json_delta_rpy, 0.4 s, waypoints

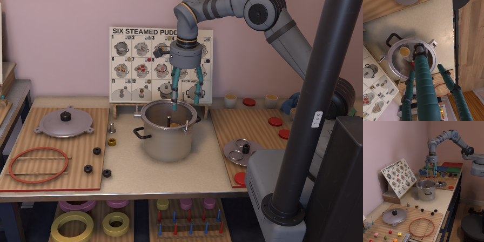R 503 318 235, 1 1 -100, -90 -44 -1, 84. Base. Camera -600 474 864, 83 -12 -54, -10 -99 7

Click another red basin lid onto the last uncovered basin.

{"arm": {"position": {"x": -81.3, "y": -92.3, "z": -37.0}, "rotation": {"roll": -0.4, "pitch": 0.6, "yaw": 0.0}}, "base": {"forward": 0.0, "left": 0.1, "turn_left": 0.0}}
